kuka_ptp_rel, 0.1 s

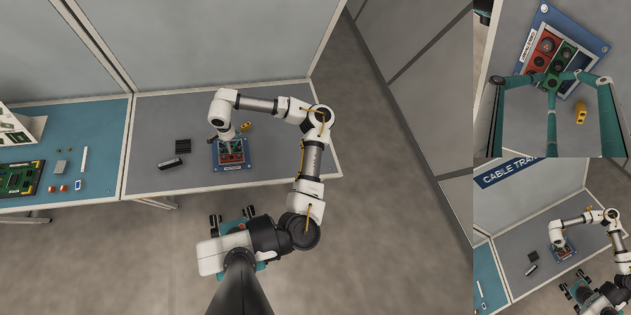R joints 102 33 -91 101 -84 99 -104, 477 -80 107, -2 -12 -99, 99 -13 0, 29, tips 0 -20 198, 19 10 199, -20 11 199. Torso joints 304. Base. Camera 95 -19 944, 35 -8 -93, -23 -97 0

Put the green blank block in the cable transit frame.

PTP_REL {A1 -0.23, A2 0.68, A3 0.25, A4 0.42, A5 -0.08, A6 -0.58, A7 -0.21}
GRIP(14.7)
